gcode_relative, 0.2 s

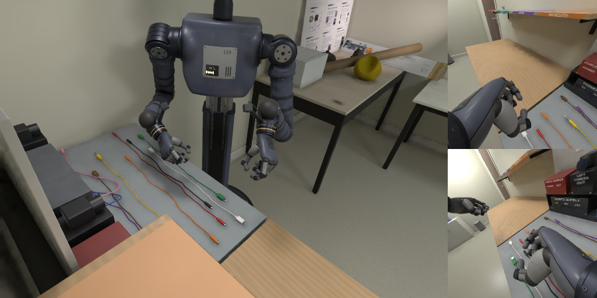R 319 -84 161, 0 87 -50, 100 1 0, 13, tips 17 27 107, 17 67 108, 6 43 74, -10 40 66, -21 39 59. L 481 120 233, 29 -50 -82, -86 -50 0, 11, tips 17 -29 106, 18 -65 108, 6 -44 74, -10 -40 66, -21 -39 60. Base. Camera 1109 41 786, -81 0 -59, -5 100 6

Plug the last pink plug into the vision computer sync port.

T2 G91 G1 X0.0 Y0.0 Z0.0 A0.0 B0.0 C0.0 S11.0
M100 (base) 0.0 0.0 -1.3
